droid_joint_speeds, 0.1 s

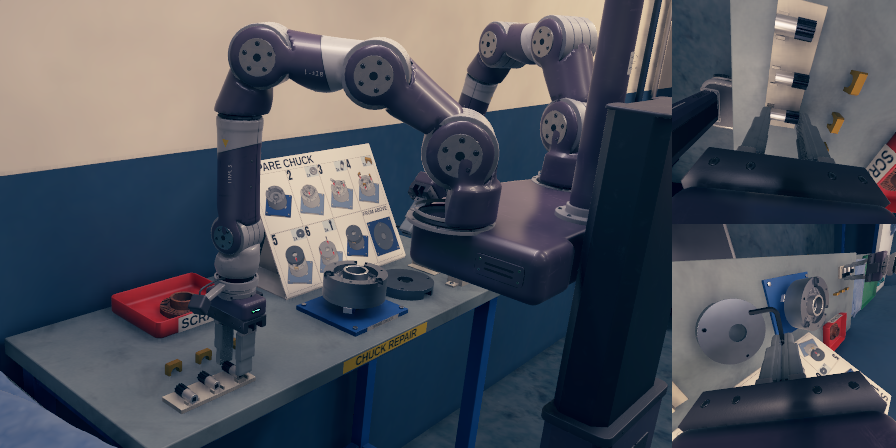R joints 21 26 58 76 53 55 -68, 389 -161 144, -2 71 -71, -1 71 71, 5. L joints 35 53 21 107 -22 0 -101, 326 371 34, 0 0 -100, 100 3 0, 38. Torso joints 859. Base. Camera -486 1050 616, 64 -71 -30, -73 -68 7

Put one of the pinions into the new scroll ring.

[0.00, 0.00, 0.00, 0.00, 0.00, 0.00, 0.00, 1.00, 0.01, 0.01, 0.01, -0.01, -0.01, 0.00, 0.00, 0.64, 0.000, 0.000, 0.000, 0.00]
